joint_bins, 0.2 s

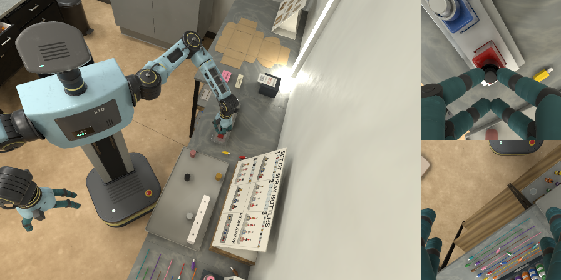R joints -19 131 45 121 132 -85 -38, 357 -202 399, 0 0 -100, 0 100 0, 112, tips 19 -66 131, 19 66 131, -19 66 131, -19 -66 131. L joints 82 123 -111 113 -97 63 -2, 207 551 98, 0 0 -100, 99 12 0, 11, tips 19 13 131, 19 -14 130, -19 -7 128, -19 7 128. Torso joints 724. Base. Camera 711 15 1198, -37 35 -86, 51 85 13

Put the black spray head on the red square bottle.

128 128 128 128 128 128 128 255 128 128 128 128 128 128 128 128 128 128 128 128 128 130 131 130 129 131 128 59 128 137 128 128 119 128 128 119 129 128 137 129 128 128 128 128
